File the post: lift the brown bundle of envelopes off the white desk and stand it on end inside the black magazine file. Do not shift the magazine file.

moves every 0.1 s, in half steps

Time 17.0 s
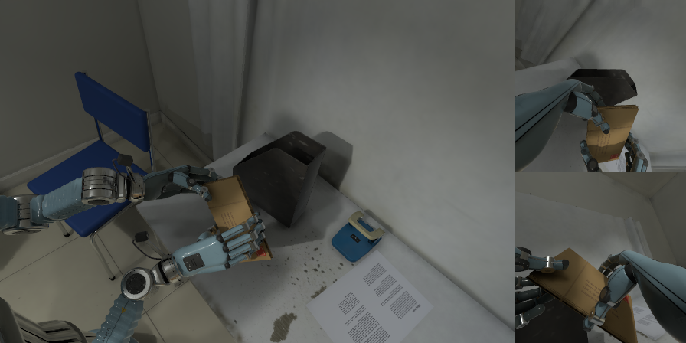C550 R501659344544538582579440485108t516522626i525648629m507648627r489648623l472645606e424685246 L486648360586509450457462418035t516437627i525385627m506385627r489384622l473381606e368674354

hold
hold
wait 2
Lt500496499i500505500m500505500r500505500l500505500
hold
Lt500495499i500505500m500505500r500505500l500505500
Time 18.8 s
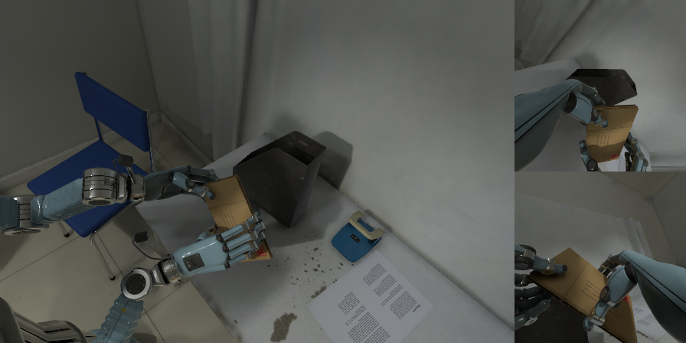C550 R501659344544538582579440486108t516522626i525648629m507648627r489648623l472645606e424685246 L486648360586509450457462418009t516424627i525399627m506398627r489399622l472398606e368674354

Lt501487494i499511498m500507499l500504500
Lt501487494
hold
Rt500505501i500495501m500494501r500497501
Rt500502500i500498500m500498500r500499500
Rt500499500i500501500m500501500r500501500l500501500
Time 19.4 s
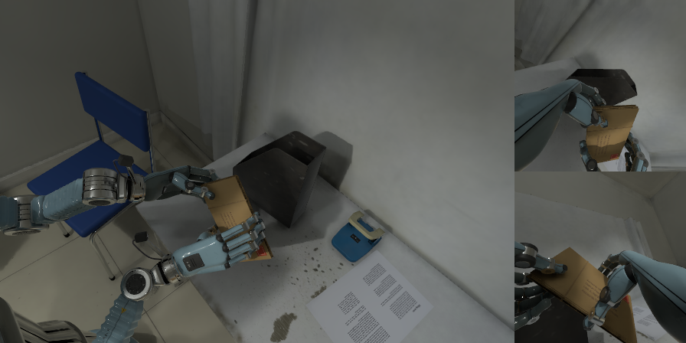C550 R501659344544538582579440486108t516523626i525649628m507649627r489649622l472645606e424685246 L486648360586509450457462418008t516425626i525400627m507400627r489399622l472402606e368674354

Rt500496499i500503501m500503500r500503500l500501501
Rt500495497i500504500m500504500l500506500
Rt500487492i500517491m500516494r500517493l500520487
Rt500485491m500517492r500518492
Rr500514493
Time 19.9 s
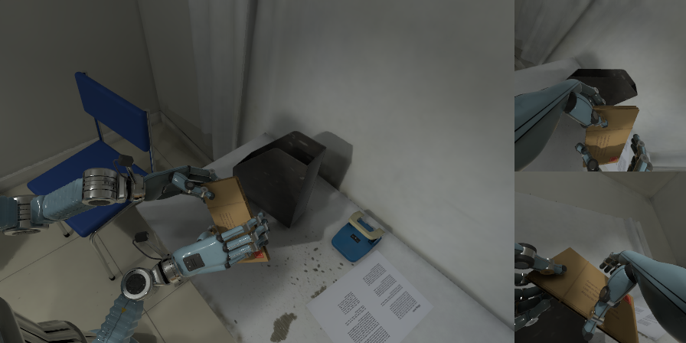C550 R502659344544538582579440485108t516512621i525665621m507664622r489665617l472663595e424685246 L486648360586509450457462418008t516425626i525401627m507400627r489399622l472402606e368674354

Rt500497497r500504497
Rt500499500 L500498500
Rt500499500
hold
Rt500501500
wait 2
Re507500496
R499498498 L500498502
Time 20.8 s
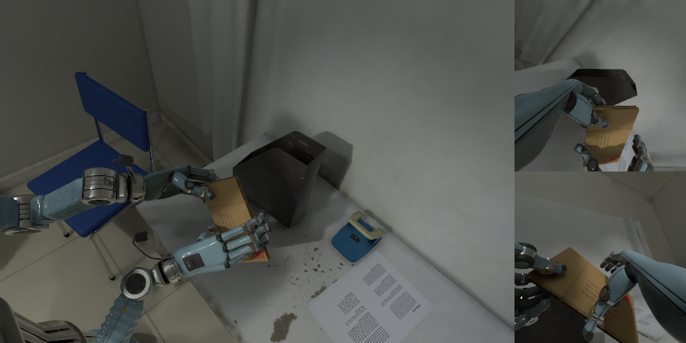C550 R501659344544538582579440485108t516511620i525668620m507669619r489669614l472664594e424685246 L486648360586509450457462418008t516425626i525401627m507400627r489399622l472402606e368674354

R497496495e508500492 L499498504
R494496492e505500489 L499498506
R495496488 L498496508
R496494484 L497492512502502500500
R495492480 L496490517504502501500
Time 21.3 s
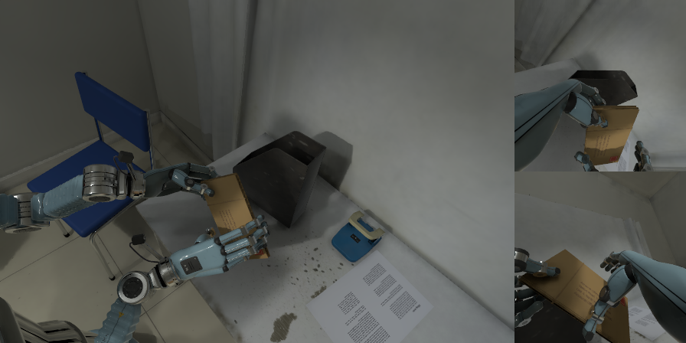C550 R501658342544538582579440485108t516511620i525668620m507669619r489669614l472664594e425685243 L486648362586509450456463418008t516425626i525401627m507400627r489399622l472402606e368673356

R495492478 L494486523506502501500
R498494475498500500500 L492480531507504504500t502487495i498510497m499506498l500501500
R499494473 L490476539511506507500e490466549
R501492473499498498500 L489472545515508508500e487458559
R503494472499498498500 L487466550518508509500e487454559
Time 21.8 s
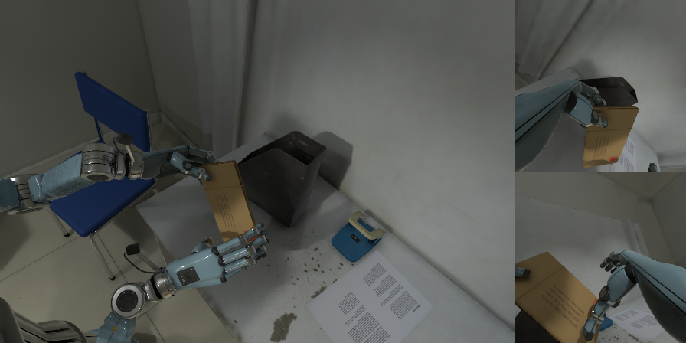C550 R500656335543538582579440487108t516511620i525668620m507669619r489669614l472664594e424685236 L483642372583518447454468417008t516425626i525400627m506400627r489400622l472403606e366665367

R507498471496498499500 L486464556520508509500e485450558
R510496469496500499500 L487460559520508509500
R510498468497500497500 L487460561522510512500
R512498468497498497500 L488460563522510512500
R515498467496498499500 L489460565522510510500
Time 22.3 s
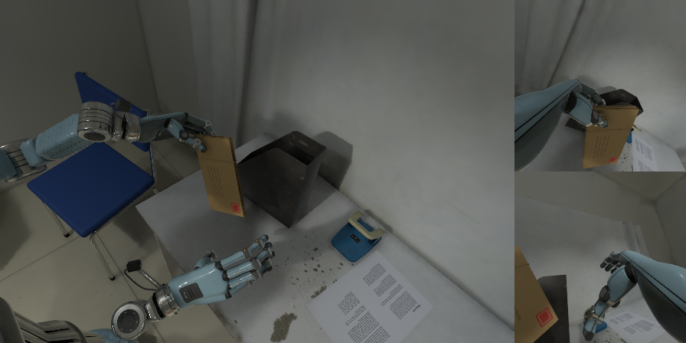C550 R503656326543541581578438490108t516511620i525668620m507669619r489669614l472664594e426683227 L479633388575537446449480416008t517425626i525400627m506400627r489400622l472403606e362650382

R517498465494498499500 L491460566522510510500
R520500464495498497500e517484459 L492462564520508511500
R522500464495498497500 L496462563520508511500
R526500463494498499500 L501464562518508509500
R525502465494498499500 L501468560517508506500
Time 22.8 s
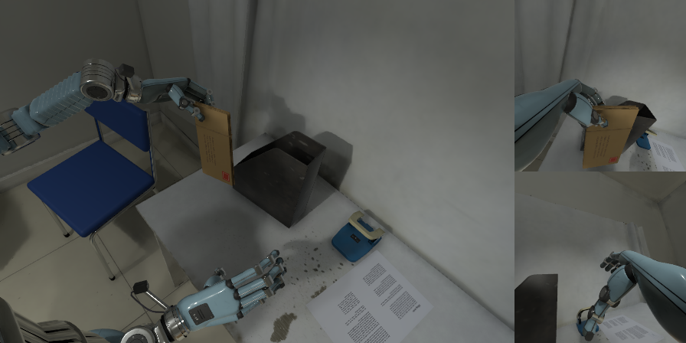C550 R508656318542544580577436494108t516511620i525668620m507669619r489669614l472664594e430679216 L478624404566554448444489418008t517425626i525400627m506400627r489400622l472403606e361634390

R522502469495500497500 L504472557517506506500
R520502472497500497500 L508474556516504508500
R516504477496498499500 L511476554513504507500
R513502483e511486480 L514478551511504505500
R507500489498500500500 L517484546510504502500
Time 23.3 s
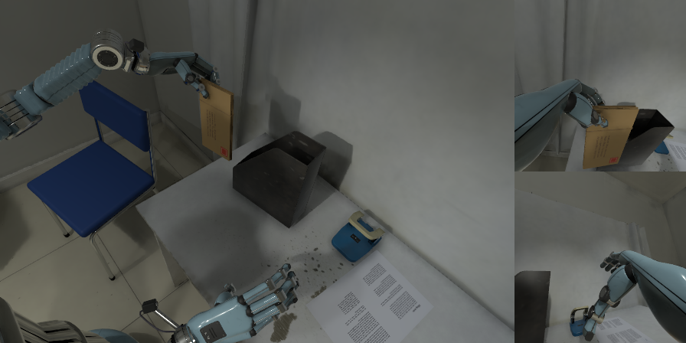C550 R514657310541546578576435499108t516511620i525668620m507669619r489669614l472664594e432675209 L480617421558566452438496421008t517425626i525400627m506400627r489400622l472403606e366624393

R503500495 L519488540510502502500
R502500499 L522492536507500504500
L523494531505500503500
L525498525
L524500520502500500500
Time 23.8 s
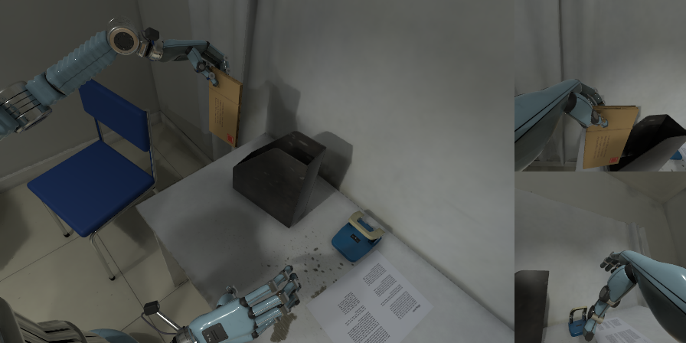C550 R515657309542547578576435499108t516511620i525668620m507669619r489669614l472664594e433674209 L485615431555570454437499423008t517425626i525400627m506400627r489400622l472403606e375618392

L523502514
L522502510
L517504504
L514504503
L510502502
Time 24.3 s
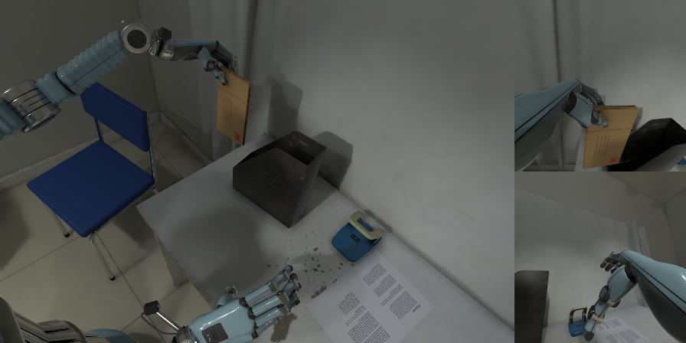C550 R515657309542547578576435499108t516511620i525668620m507669619r489669614l472664594e433675209 L491617434554571454436499423008t517425626i525400627m506400627r489400622l472403606e381615390

L508500500
L504500501
L502500500
hold
hold
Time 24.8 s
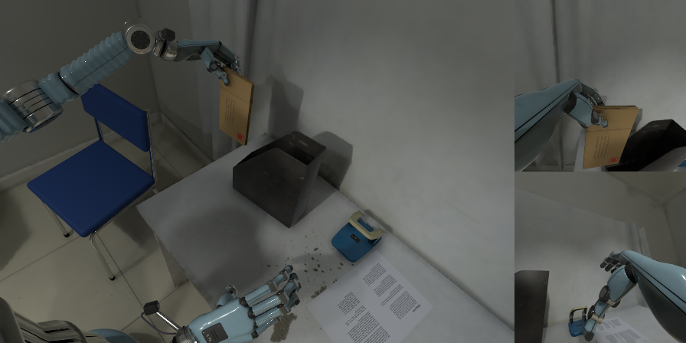C550 R515657309542547578576435499108t516511620i525668620m507669619r489669614l472664594e433675209 L492617434555571455437499423008t517425626i525400627m506400627r489400622l472403606e383615389

L503500497
L505500495
L508500492
L514500487500500498500
L521500483
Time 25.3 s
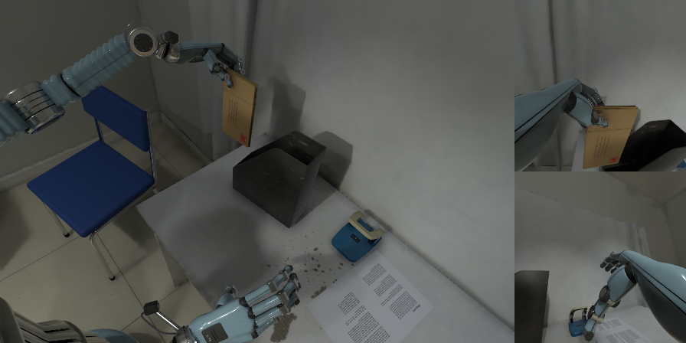C550 R515657309542547578576435499108t516511620i525668620m507669619r489669614l472664594e433675209 L495617432555570455437500423008t517425626i525400627m506400627r489400622l472403606e384615389

L526502478
L531502475500498498500
L534504472
L537506470
L537508468500500498500t502488495i498511496m500506498
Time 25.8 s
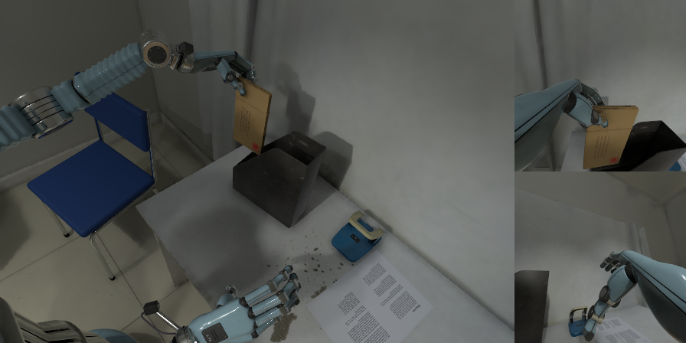C550 R515657309542547578576435499108t516511620i525668620m507669619r489669614l472664594e433675209 L504619425556570455437501422008t517425626i525400627m506400627r489400622l472403606e390616386

L532510471
L527514474500498498500
L524516479
L521520481500500498500e512504495
L519522484
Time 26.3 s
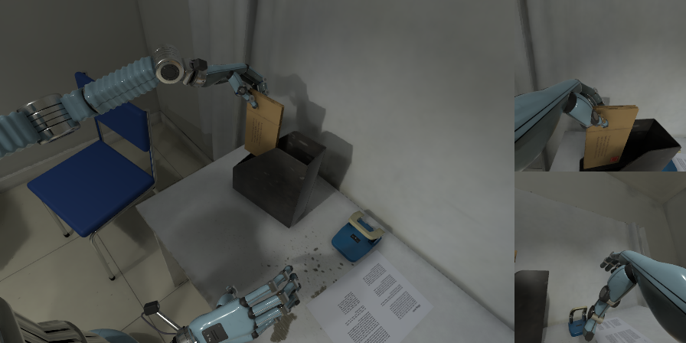C550 R515657309542547578576435499108t516511620i525668620m507669619r489669614l472664594e433675209 L511623419557569456438502422008t517426626i525401627m506401626r489400622l472403606e395617383

L514524487
L511528488
L508530492
L506534493
L503538497
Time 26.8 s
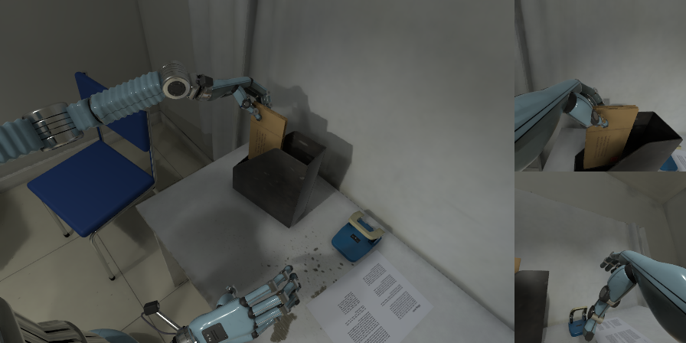C550 R515657309542547578576435499108t516511620i525668620m507669619r489669614l472664594e433675209 L515631416557569456438502422008t517426626i525401627m506401626r489400622l472403606e396621381

L500542498
L498546500
L498548501
L497552503
L497552503
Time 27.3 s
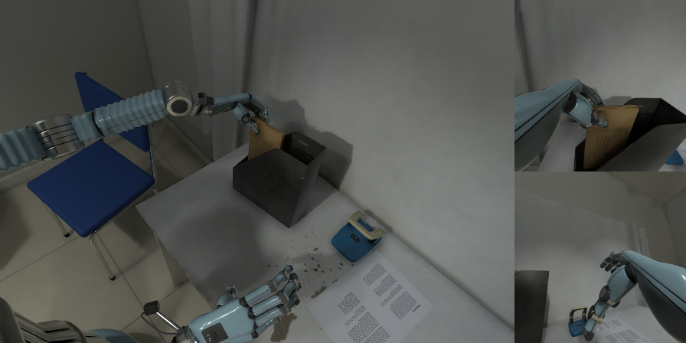C550 R515657309542547578576435499108t516511620i525668620m507669619r489669614l472664594e433675209 L515644417557569456438502422008t517426626i525401627m506401626r489400622l472403606e395628379

L495554503
L495552503
L495550503
L495542503
L493536504
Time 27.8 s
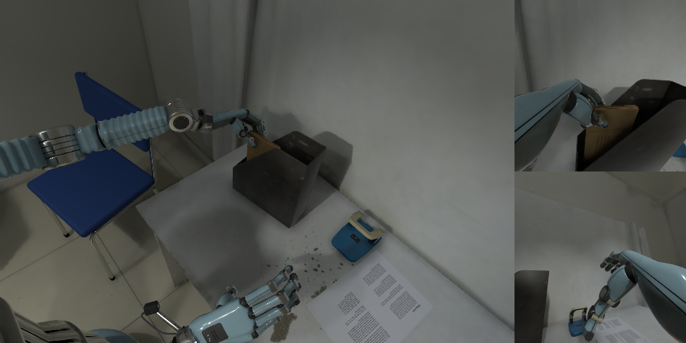C550 R515657309542547578576435499108t516511620i525668620m507669619r489669614l472664594e433675209 L513659418557569456438502422008t517426626i525401627m506401626r489400622l472403606e395634377

L495526503
L498520501
L498514500
L498510501
hold
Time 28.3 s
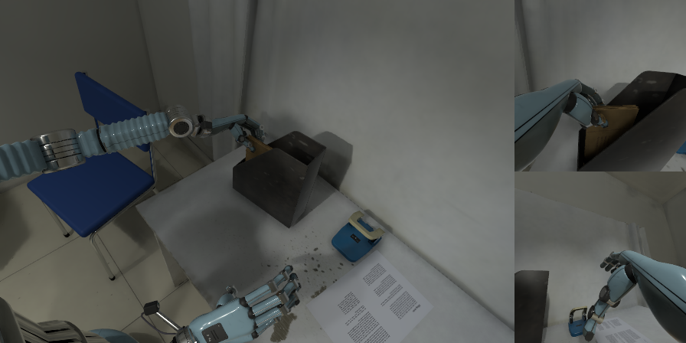C550 R515657309542547578576435499108t516511620i525668620m507669619r489669614l472664594e433675209 L513664418557569456438502422008t517426626i525401627m506401626r489400622l472403606e395636376

hold
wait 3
L498496500
hold
hold
hold
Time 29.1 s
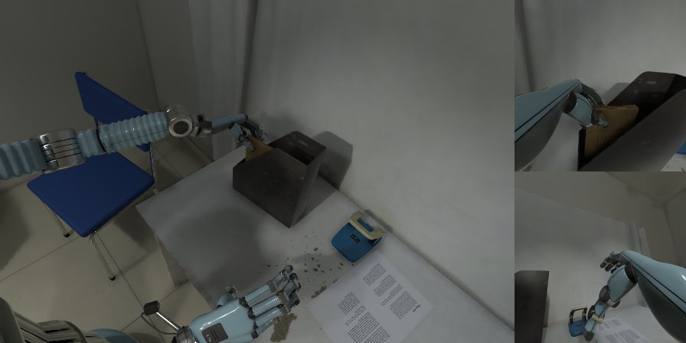C550 R515657309542547578576435499108t516511620i525668620m507669619r489669614l472664594e433675209 L513664418557569456438502422008t517426626i525401627m506401626r489400622l472403606e394636376

L500502500
L500502498
L500504498
L498506500
L498508500
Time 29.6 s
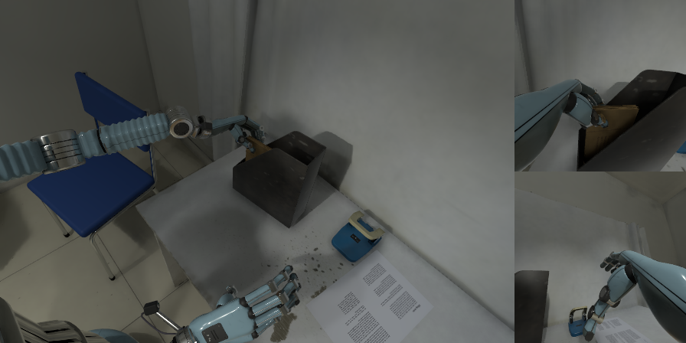C550 R515657309542547578576435499108t516511620i525668620m507669619r489669614l472664594e433675209 L513665418557569456438502422008t517426626i525401627m506401626r489400622l472403606e395637376

L500506500
L500506500
hold
L498502500
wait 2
Lt500491497i499508498m500504498
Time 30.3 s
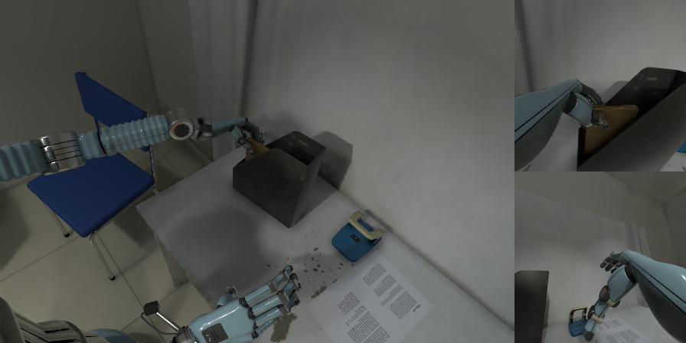C550 R515657309542547578576435499108t516511620i525668620m507669619r489669614l472664594e433675209 L513666418557569456438502422008t517426626i525401627m506401626r489400622l472403606e395637375

Lt500497499i500503499m500502499r500501500
L500502500t500501500i500499500m500499500r500499500l500499500
R500500500 Lt500503500i500497500m500497500r500496500l500496500
Lt500503502i500495500m500495500r500495500l500494500
Lt500508499i500488500m500489501r500489500l500484500
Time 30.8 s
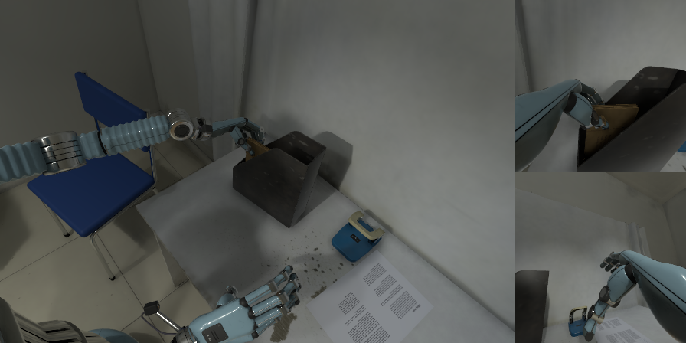C550 R515657309542547578576435499108t516511620i525668620m507669619r489669614l472664594e433675209 L513667418557569456438502422017t517430628i525396627m506396626r489396622l472397606e395637375

Lt500505499i500491500m500491501l500488500
Lt499506500l500491499
Lt500498500
Lt500498500
Lt500496498
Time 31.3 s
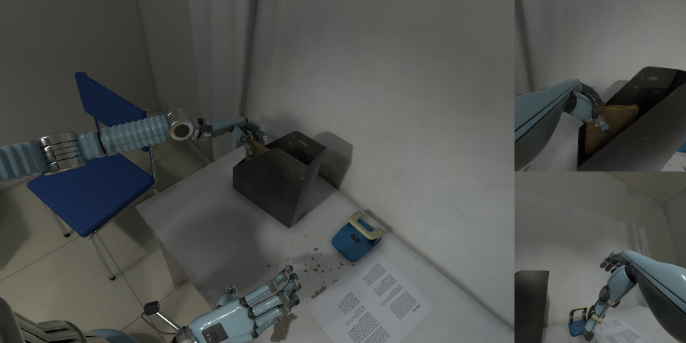C550 R515657309542547578576435499108t516511620i525668620m507669619r489669614l472664594e433675209 L513667418557569456438502422029t516434628i525389627m507389627r489388622l472385606e395637375

Lt500498498
hold
hold
L495494503
L490488506
L482480512
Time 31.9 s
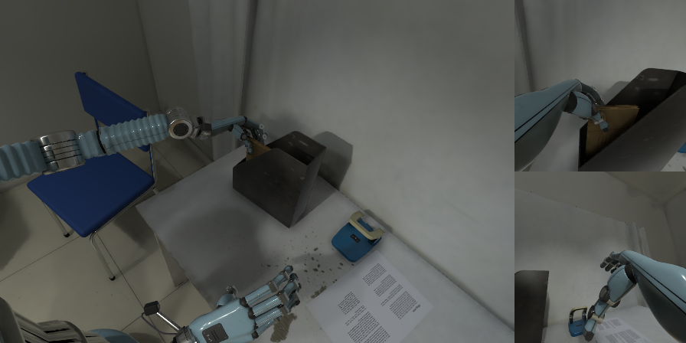C550 R515657309542547578576435499108t516511620i525668620m507669619r489669614l472664594e433675209 L512665419557569456438502422027t516433626i525389627m507389627r489388622l472385606e394637376

L479474517
L477470519
L475470518e474490522
L474470520e474488522
L477472519e480490515
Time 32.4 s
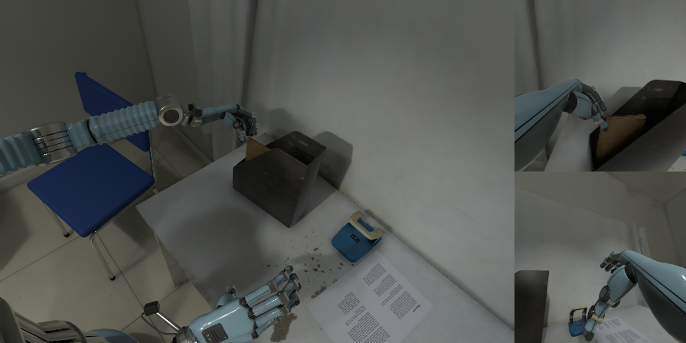C550 R515657309542547578576435499108t516511620i525668620m507669619r489669614l472664594e433675209 L505658424557569456438502422027t516433626i525389627m507389627r489388622l472385606e388635381

L482478514e485492511
L487486509
hold
hold
hold
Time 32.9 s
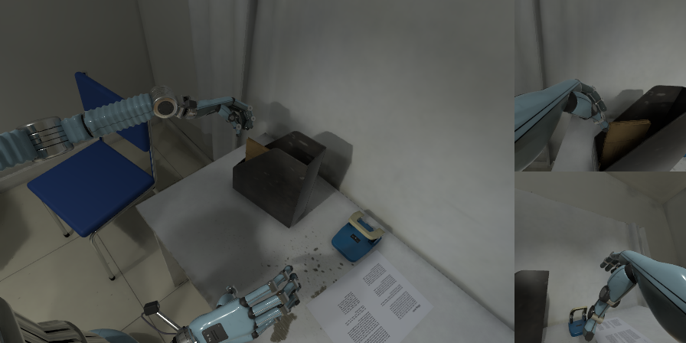C550 R515657309542547578576435499108t516511620i525668620m507669619r489669614l472664594e433675209 L503654426557569456438502422027t516433626i525389627m507389627r489388622l472385606e385634383

L500498500t500512501i500488500m500488500r500488500l501491500
L498496501t500524501i500476500m500481501r500484501l500476500
L495494503t500530501i500470500m500474501r500474503l500467500
L493494504t500530500i499473500m500474500r500473501l500472497
L491492504t500520499m500479498r500478498l500484495
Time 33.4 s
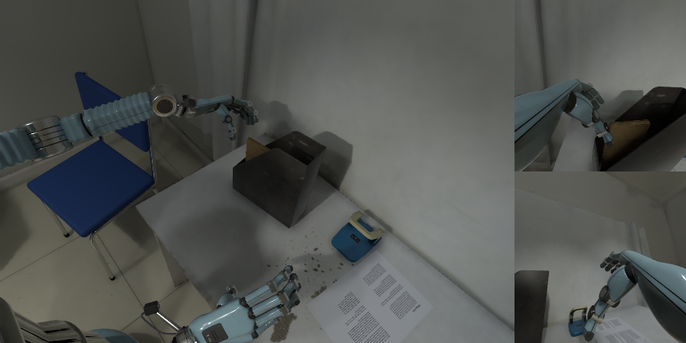C550 R515657309542547578576435499108t516511620i525668620m507669619r489669614l472664594e433675209 L502654426557569456438502422081t516459628i525360628m507364629r489364625l472353606e385633383

L486488505t500513499i500489500m500485499r500487497l501498500
L483484504t500507498r500492499l500500501
L481484501l500499500
L480484499r500498500
L478484496l500499499
